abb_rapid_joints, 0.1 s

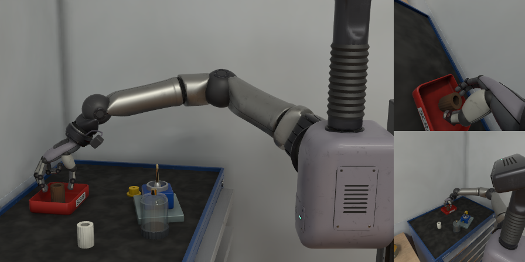R joints 118 50 52 74 -77 -44 13, 634 -278 47, 0 -1 -100, 99 14 0, 44, tips 13 11 104, 20 67 105, 5 67 105, -8 34 56. Torso joints 772. Base. Camera 331 1065 532, -1 -97 -25, -100 1 0
MoveAbsJ [117.8,50.0,52.5,74.2,-76.8,-44.1,12.6], vmax, fine, tool0;
g_MoveTo 43.6;
Set_thumb [12.9,11.2,104.5];
Set_index [19.9,67.4,105.3];
Set_middle [4.8,67.5,105.2];
Set_ring [-8.1,33.7,55.6];
Set_torso [772.4];
Set_base [0.0,0.0,0.0];

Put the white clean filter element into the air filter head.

MoveAbsJ [120.3,49.9,53.1,74.1,-75.6,-47.0,11.9], vmax, fine, tool0;
g_MoveTo 45.4;
Set_thumb [12.9,10.2,104.5];
Set_index [19.9,67.6,105.3];
Set_middle [4.8,68.5,105.2];
Set_ring [-8.1,33.7,55.7];
